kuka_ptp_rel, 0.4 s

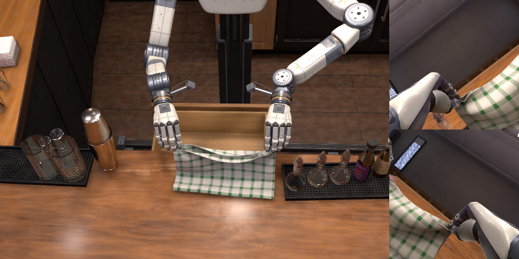R joints 34 13 -12 90 23 -41 -2, 748 -164 1210, 65 18 -74, 71 19 68, 0, tips 13 48 123, 23 48 125, 4 54 127, -13 47 122, -28 49 110. L joints 84 37 -101 91 -5 -45 101, 751 124 1211, 67 -10 -73, -72 11 -68, 0, tips 14 -38 126, 20 -52 126, 2 -51 127, -13 -47 122, -27 -49 109. Torso joints 900. Base. Camera 1639 40 2453, -61 -10 -79, -7 100 -7

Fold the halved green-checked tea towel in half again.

R: PTP_REL {A1 0.60, A2 0.12, A3 -0.10, A4 -0.56, A5 0.33, A6 -0.42, A7 -0.05}
L: PTP_REL {A1 0.37, A2 -0.28, A3 0.01, A4 -0.57, A5 1.38, A6 0.54, A7 -0.63}
